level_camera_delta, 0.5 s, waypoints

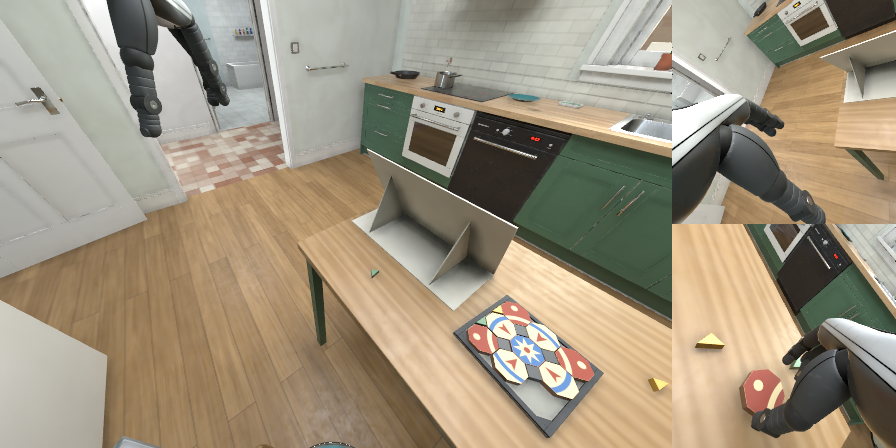R 717 491 77, -1 100 0, 37 0 93, 45, tips 15 6 124, 15 88 125, 6 43 74. L -170 72 284, 0 100 0, -19 0 -98, 96, tips 15 12 123, 21 -106 124, 4 -106 125. Base. Camera 541, 0 67 75, 100 0 0

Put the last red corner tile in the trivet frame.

R506504498499500499499t500501500i500500500m500500500 L500500500 B500500500
